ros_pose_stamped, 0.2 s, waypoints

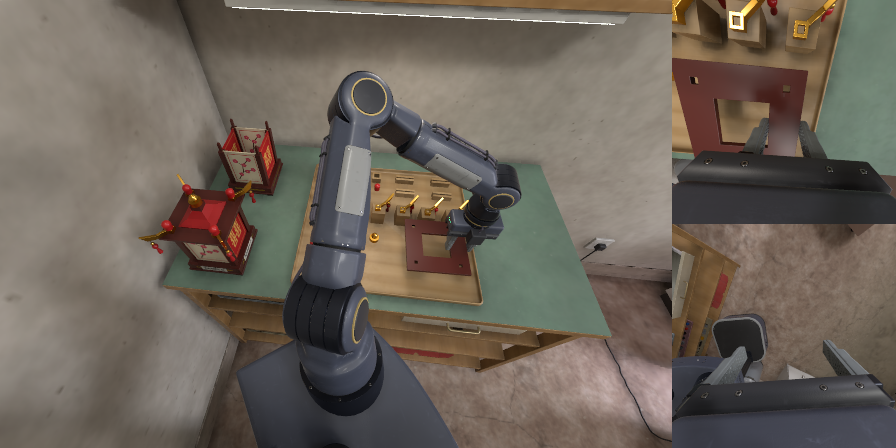R 342 -464 347, 0 0 -100, 0 -100 0, 110. L 463 247 87, 0 0 -100, 83 -55 0, 42. Base. Head 62 55. Camera 6 64 723, 27 51 -82, 88 -47 0
right_pose: {position: {x: 0.3421, y: -0.4637, z: 0.3472}, orientation: {x: -1.000, y: 0.000, z: 0.001, w: 0.000}}
right_gripper: {position: 0.1100}
left_pose: {position: {x: 0.4634, y: 0.2474, z: 0.0870}, orientation: {x: 0.881, y: 0.473, z: 0.001, w: 0.001}}
left_gripper: {position: 0.0423}
base: {forward: 0.0000, left: 0.0000, turn_left: 0.000}
head: {pan: 1.081, tilt: 0.959}

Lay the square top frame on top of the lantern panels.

right_pose: {position: {x: 0.3423, y: -0.4639, z: 0.3472}, orientation: {x: -1.000, y: 0.000, z: 0.001, w: 0.000}}
left_pose: {position: {x: 0.4535, y: 0.2632, z: 0.1194}, orientation: {x: 0.882, y: 0.472, z: -0.001, w: -0.001}}
left_gripper: {position: 0.0323}
